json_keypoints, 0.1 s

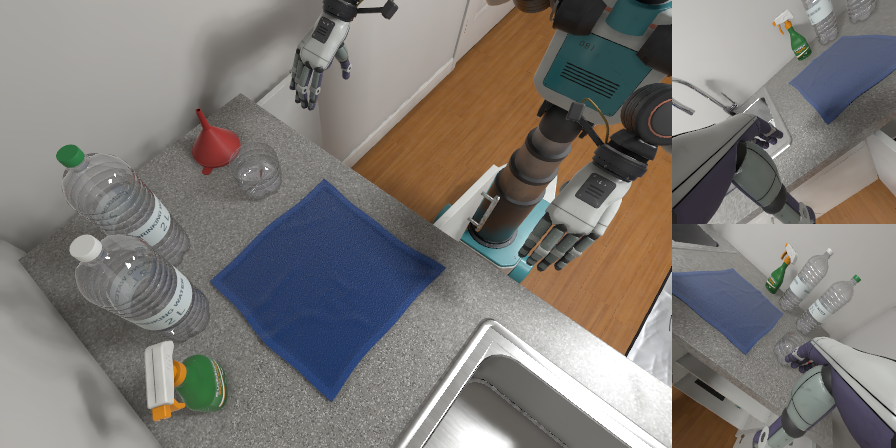R 489 -388 1057, 0 0 -100, 100 0 0, 93, tips 15 -10 122, 21 103 119, 4 105 123, -13 105 119, -28 101 98. L 495 98 1043, 0 0 -100, -100 0 0, 93, tips 15 10 122, 21 -103 119, 4 -105 123, -13 -106 119, -28 -102 98. Camera 922 50 1617, -33 -34 -88, -66 75 -4
{"right": {"points": [488.7, -388.3, 1177.2, 432.0, -388.4, 1057.2, 545.1, -388.3, 1057.1], "thumb": [14.8, -9.7, 122.0], "index": [21.3, 103.4, 119.1], "middle": [3.9, 105.1, 122.9], "ring": [-12.6, 105.3, 119.5], "little": [-28.4, 101.5, 98.4]}, "left": {"points": [495.3, 98.2, 1162.7, 438.6, 98.2, 1042.8, 551.7, 98.1, 1042.7], "thumb": [15.0, 9.7, 122.0], "index": [21.2, -103.4, 119.0], "middle": [4.0, -105.0, 122.9], "ring": [-12.5, -105.6, 119.4], "little": [-28.3, -101.5, 98.4]}}

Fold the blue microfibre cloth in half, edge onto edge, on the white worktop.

{"right": {"points": [499.0, -380.8, 1172.7, 444.8, -380.8, 1052.7, 552.9, -380.8, 1052.6], "thumb": [14.8, -2.7, 122.0], "index": [21.3, 97.4, 121.1], "middle": [3.9, 98.1, 122.9], "ring": [-12.6, 98.4, 119.5], "little": [-28.4, 96.5, 101.4]}, "left": {"points": [505.1, 89.5, 1159.3, 450.9, 89.4, 1039.3, 559.0, 89.4, 1039.2], "thumb": [15.0, 2.7, 122.0], "index": [21.2, -97.4, 121.0], "middle": [4.0, -98.0, 122.9], "ring": [-12.5, -98.6, 119.4], "little": [-28.3, -96.6, 101.4]}}
